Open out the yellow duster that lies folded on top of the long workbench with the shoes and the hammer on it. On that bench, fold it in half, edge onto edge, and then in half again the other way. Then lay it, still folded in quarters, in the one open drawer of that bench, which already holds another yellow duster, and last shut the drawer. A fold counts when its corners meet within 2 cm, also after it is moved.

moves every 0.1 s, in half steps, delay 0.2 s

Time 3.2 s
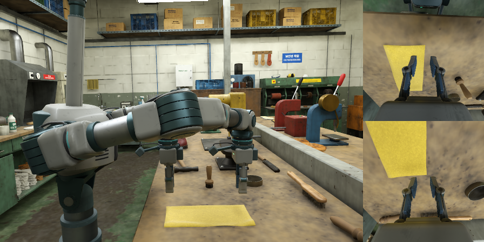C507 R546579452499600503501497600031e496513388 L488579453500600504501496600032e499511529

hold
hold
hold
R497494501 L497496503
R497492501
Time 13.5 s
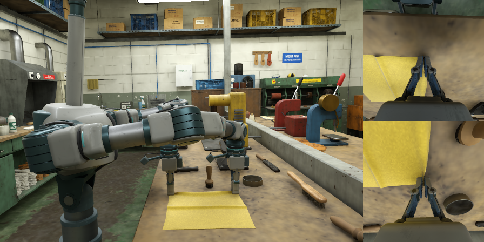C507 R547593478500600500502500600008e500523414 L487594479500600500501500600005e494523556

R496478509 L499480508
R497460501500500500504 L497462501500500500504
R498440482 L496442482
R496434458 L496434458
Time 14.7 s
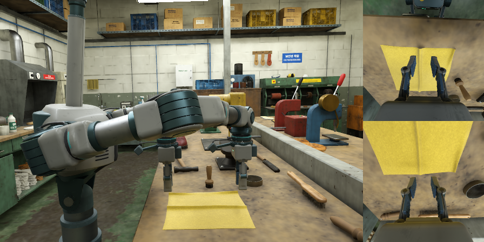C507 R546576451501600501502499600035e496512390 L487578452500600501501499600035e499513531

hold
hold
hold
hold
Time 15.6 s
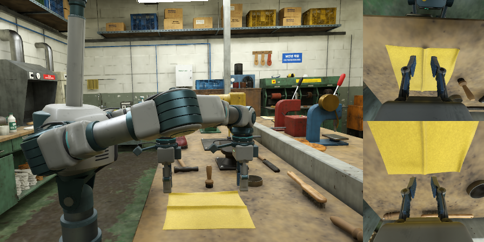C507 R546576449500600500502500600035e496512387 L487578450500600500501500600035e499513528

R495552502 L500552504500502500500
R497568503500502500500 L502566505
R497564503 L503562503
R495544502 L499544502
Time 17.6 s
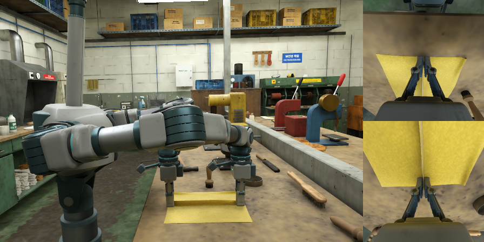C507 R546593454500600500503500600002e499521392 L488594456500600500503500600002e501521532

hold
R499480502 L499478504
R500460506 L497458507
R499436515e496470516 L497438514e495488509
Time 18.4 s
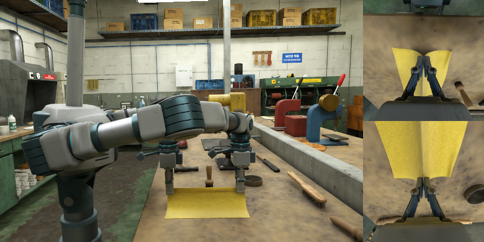C507 R546581457500600500503500600002e498514394 L488582458500600500503500600002e499515536

R501440556 L498440557
R501452549 L501452549
R499468532 L499468532
R497490497 L497490497
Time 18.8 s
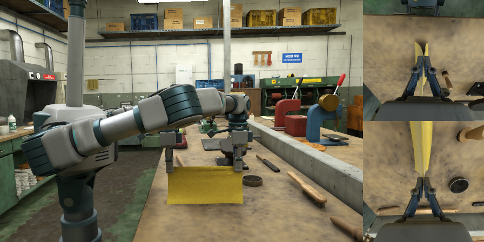C507 R547566467500600500503500600002e497509404 L488567469500600500502500600002e494508548

R497508463 L497510463
R497524433e499502444 L497524435
R496532419e499508434 L495530421
R494534419e497514433 L494534419
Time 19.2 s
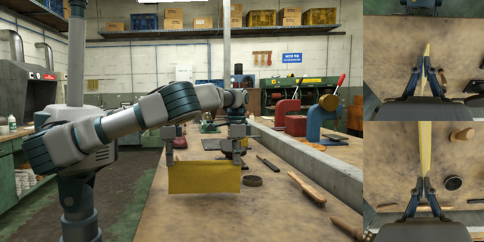C507 R546563470500600499503501600002e496508405 L488564472500600499502501600002e493507548

R494538425 L495538423
R496544430 L496546430
R497550435 L495552434
R495554438 L493554438
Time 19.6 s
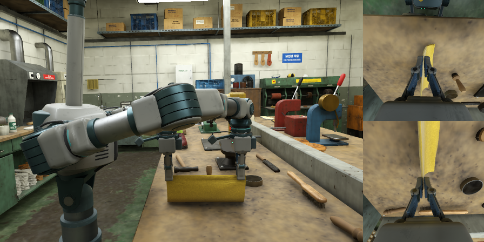C507 R546572452500600500503500600002e495509389 L487573453500600501502499600002e498509531

R495554440 L495554440
R495548445 L495550445e501530445
R497544452 L496544449e500528449
R497532463e495516479 L496534460e499526461
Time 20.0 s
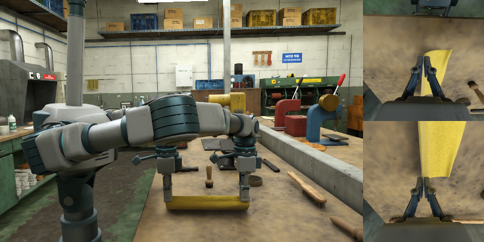C507 R546584438500600500502500600002e494515378 L487585439500600501502499600002e500516516

R497520473 L497524473e499518474
R498508489 L498510489
hold
hold
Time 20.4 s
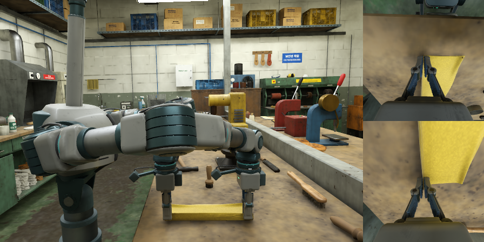C507 R546592429500600500503500600002e492518371 L487593430500600501502499600002e500520506

hold
hold
hold
R498498499500500500510 L497500501499500502507
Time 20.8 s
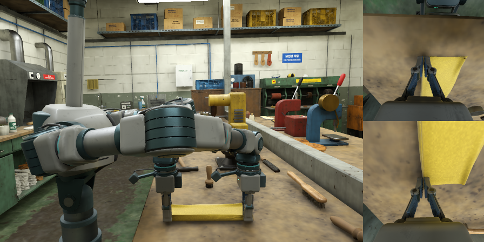C507 R545592428500600500503500600002e492519371 L487593430501600501502499600002e500521506

R499496497500500500519 L496500499497502501519
R498492495 L498494495
R497486490500500500504 L497488490500500500512
R496484483 L497484484
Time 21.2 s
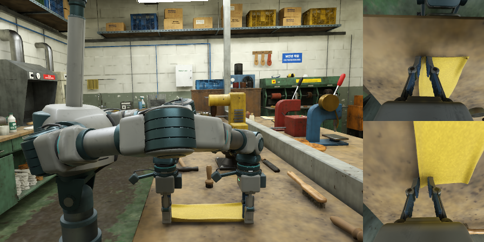C507 R546592428500600500503500600021e492519371 L487594429500600499503501600020e500521506

R498486478 L498488478
R497496480 L497498480
R497508486 L497510486
R496514492 L498514493
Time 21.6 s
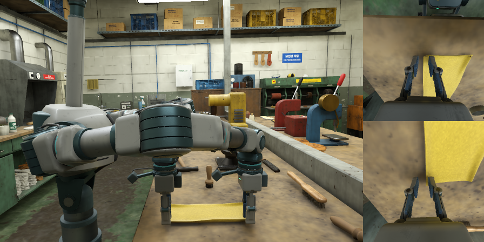C507 R545590423500600500503500600024e490518368 L486592425500600500503500600024e499521503

R498512495 L500512496
hold
R497496501498500499506 L497496501500500500505
R500472506 L498474506
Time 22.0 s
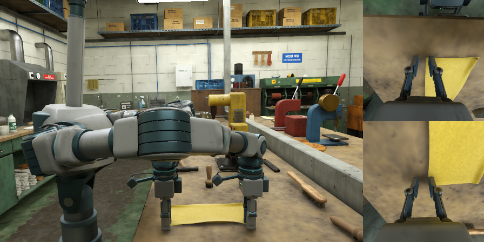C507 R545593421500600501503499600024e490519366 L486594423500600500503500600024e499523500

R498448510500502500508 L501450515498498499504
R492450504508514501500e492480493 L506452536496486500500
R486470493514526503500 L508470554495474502500
R484480486515532506500 L512480560495468502500
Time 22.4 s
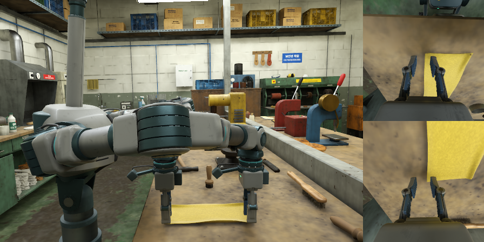C507 R545586422500600501504499600032e489517367 L487588425500600499501501600032e499520502

R487482484515534506504 L514482561495468502504
R486478486516534504500 L516480561495468502500
R483478487516532504500 L514480559495468502500e497486565
R481480489517532506500 L514482554497466503500
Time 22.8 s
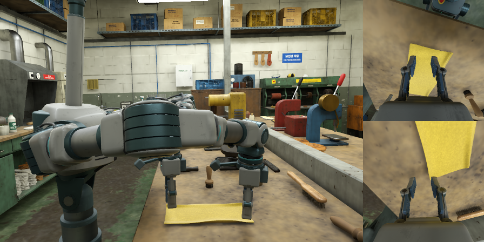C507 R543582419498599513529488595036e485516360 L490584438499600495477505597036e500517517

R481484489516532508504 L516484549497466503504
R479486492516532508500 L518486543495468502500
R478488496516532508500e478500475 L518488537495468502500
R475488499515530510500e476502474 L520490531497468503500
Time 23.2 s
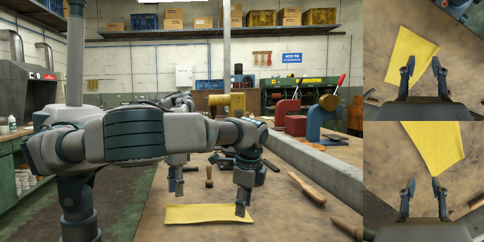C507 R539579416498597526552479583040e479517351 L493581449499600490453508588040e499514531

R472488500515530510503 L522490525496468505503
R471494502515530512500 L523494519496468505500
R470494506517530513500 L525496514496468505500
R469494510516530514500 L526496510494468504500
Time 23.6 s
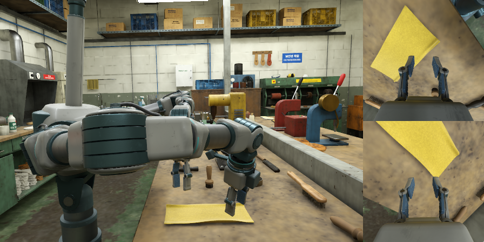C507 R534577416499593537571474566043e473518345 L498579455499599487433509574043e498514541

R469496510516530514503 L526496505494468504503
R468498512516530514500 L526498505494468504500
R469498514518528515500 L525500503493468506500
R471500515518526515500 L524500498493468506500
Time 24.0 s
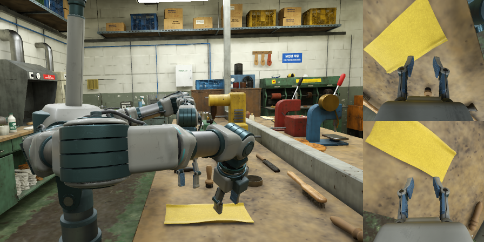C507 R528577417499588547585476547046e468520339 L504579456499599483419509557046e497515545

R472502517517526517503 L524502494493468506504
R473502520519526518500e483508487 L522502491493468506500e501506498
R476504523519526518500e488510491 L521504489492470505500e503506497
R478506526519524518500 L519506484491470507500e505510491
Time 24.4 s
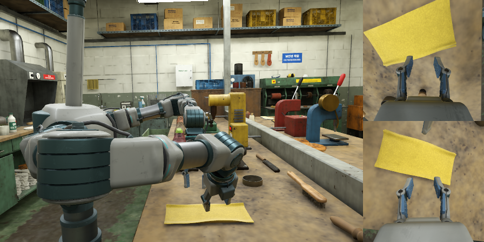C507 R521578420500580560596483522049e462523335 L510580456499597478406506532050e497517546

R481508529519522518500 L517508478491472507500
R484508526517520517500 L516508480492474505500
R485504522514516514503 L512506485492478505503
R491502514508508507500 L505502493495488502503
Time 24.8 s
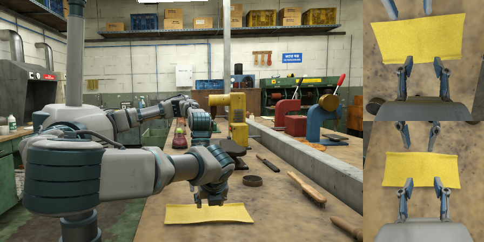C507 R517580426501571571600495503049e460526333 L515582451499596471401502510050e498518545

R495498507
R497496503500500500500 L497496501500500500500
hold
hold
hold
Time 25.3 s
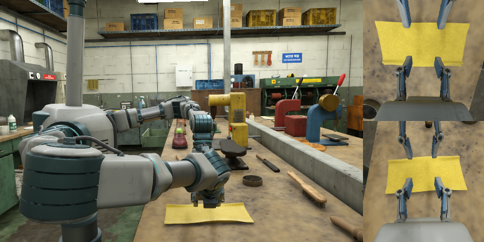C507 R516580428502567574600500497052e459528332 L516583450500595469400500502053e498520544

R500538500507498498500 L498536499494498500500
R499570497511496498500 L498568495489496500500
R498554499 L498554495
R499516502503498499500 L498516499
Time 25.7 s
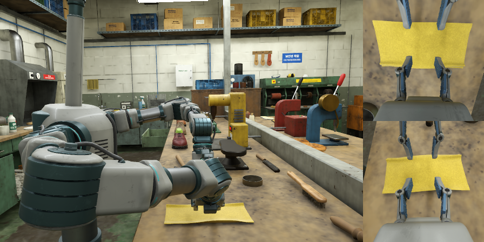C507 R516586428501565576600500498052e459530332 L516588449500594466400500501053e498522544

L495498502498500499500
R497496501500500500500
hold
R499498502
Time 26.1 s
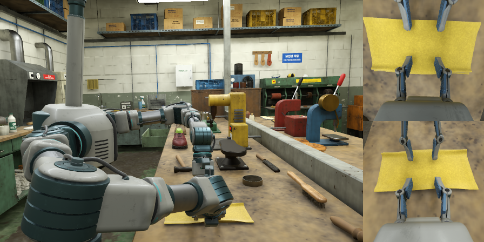C507 R516591427500563578600499500052e460534332 L516593449500593464400500501053e499527545

R499504504 L497502501
R498510506499502502500 L496506499
R498508506 L496506499
R498502506 L498504499
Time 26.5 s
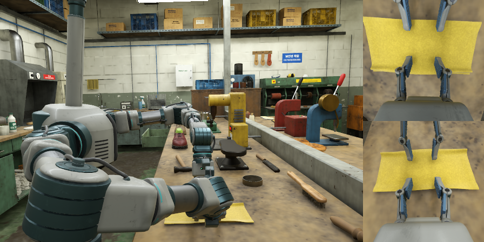C507 R516592428500563578600500500052e460535332 L516593449500593464400500501053e499527545

L500502500
L500502500500500500497
L499502502500500500508
hold
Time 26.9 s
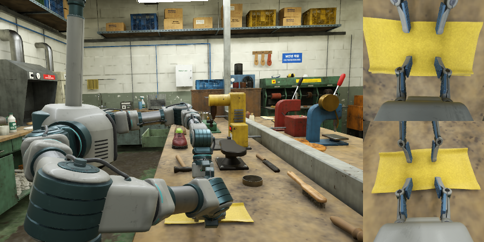C507 R516592428501563578600500499053e460535332 L516594448500593464400500501053e499528544

R497504503 L497502501
L497502501500500500490
hold
L499502502
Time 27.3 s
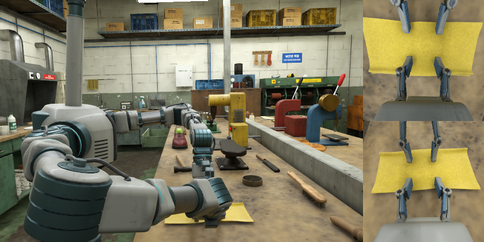C507 R516592428501563578600500499053e460535332 L516594448499593464400500501052e499528544

L499504502501500498508
hold
hold
hold
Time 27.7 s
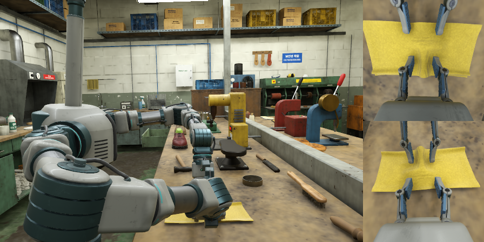C507 R516592428501563578600500499053e460535332 L516594448500593464400500501048e499528544

hold
R497502501495498502490 L497502503503500499490e500484494
R496500500493498502490 L497500503504498500490e500466483
R496500500493500502490 L497500503504498500490e501470481
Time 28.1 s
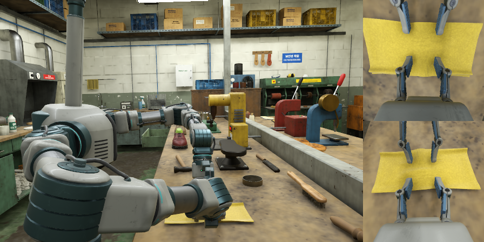C507 R516592428501563578600500499053e460535332 L516594448500593464400500501052e499528544

R496500500493500502490 L497502501504500500490e501482485
R497500501495500502490 L497500501506502500490e502486484
R497500501495500502490 L499502502506500500490e502490484
R497500503493498502490 L499502502505500498490e501488485
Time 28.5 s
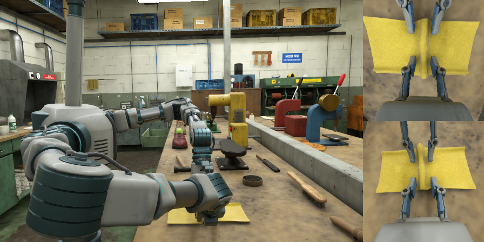C507 R516592428501566575600500499034e461533333 L515594448500594467400500500035e499522542

R497500503493498502490 L499502502505500498490e501490485
R497500503493500502490 L497502501506500500490e503490482
R499500504493500502492 L499502502506500500492e501488481
R497496503496500500495e510494508 L497498501504500500493e501490485
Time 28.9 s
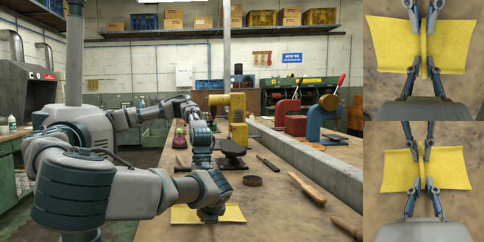C507 R516592428500569572600501500012e462532334 L515594448500596472400500500014e499518539

R497494501e502500501 L499496502
R497494501498500499500 L499494502
hold
hold
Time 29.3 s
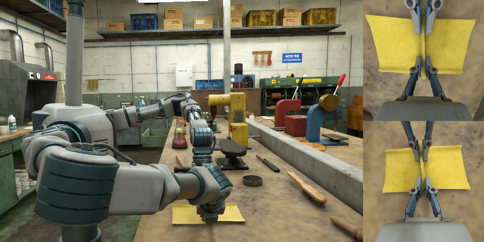C507 R516592428500571571600501499007e463530334 L516594448500597474400500500007e499516536

hold
hold
hold
R499502502 L497502501500502500500
R499504502503500499508 L496504500498502499508
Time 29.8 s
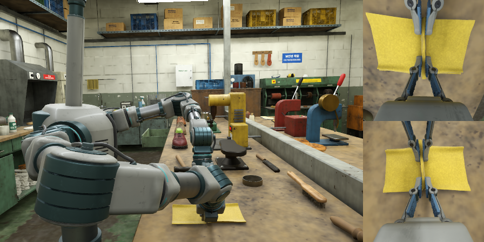C507 R516591428500571570600501500007e463530334 L516593448500597474400500500007e499516536

R497502501504502500500 L497502501496500499500
R497502501506502500517 L497502503494500500517
R497502501506500500500 L499502504494500500500
R499502502506500500517 L499504502494500500517
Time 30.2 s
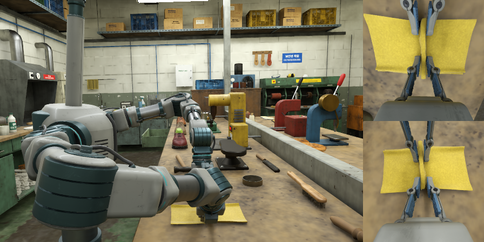C507 R516592428501569572600500499017e462531334 L515594448500596472400500501017e499516537

R499502502506500500500 L499504502494500500500
R499504502506500500517 L497504501494500500516
R499504504506500500500 L499504502492500499500
R499504504506500500500 L499504502494500500500
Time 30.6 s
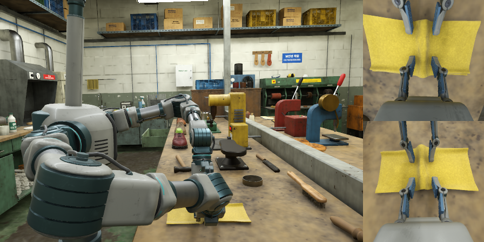C507 R516592428501566575600500499040e461533333 L515594448500595468400500501040e499518540

L497504501496500500500
hold
hold
R499496502 L499498502
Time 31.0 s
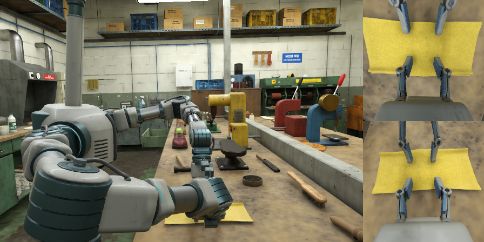C507 R516592428501563578600500499052e460535333 L515594448500593464400500501052e499519542

R499492502500500500494 L499494502500500500494
R501490503 L504490501
R504490501 L506490502
R502496501 L504496501
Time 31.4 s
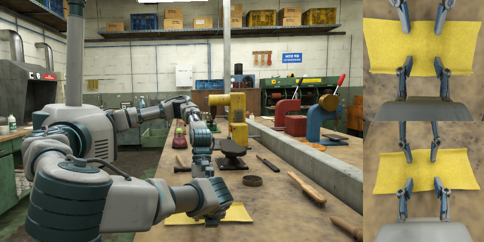C507 R516592428501563578600500499050e460535332 L515594448500593464400500501051e499519542

R499502502 L500504500
R499506504 L497506501
R499504502 L497504501
R497502501 L499504504
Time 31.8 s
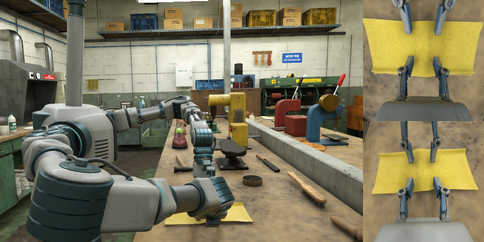C507 R517592428501563578600500499047e461535333 L517594448500593464400500501046e499520542

hold
L499504502
hold
R497502501497500501490 L497504501500500500490
